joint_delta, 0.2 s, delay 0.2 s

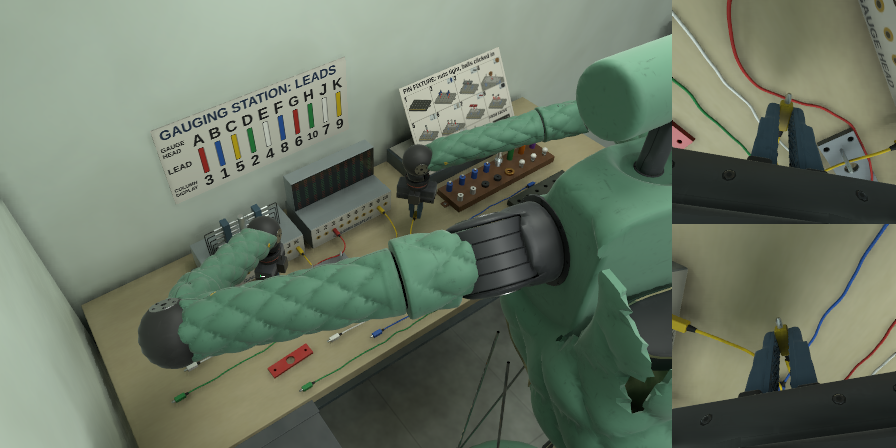R joints 69 18 -97 95 -111 79 -65, 684 105 84, -1 -1 -100, -57 -82 1, 11. L joints 39 82 -69 111 -108 64 -88, 559 573 83, 0 0 -100, 86 -50 0, 11. Torso joints 931. Base. Camera -453 634 1332, 68 -17 -72, -29 -96 -5

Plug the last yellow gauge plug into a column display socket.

R525372482364542479176489 L549483480413542506142489 T499 B500500500
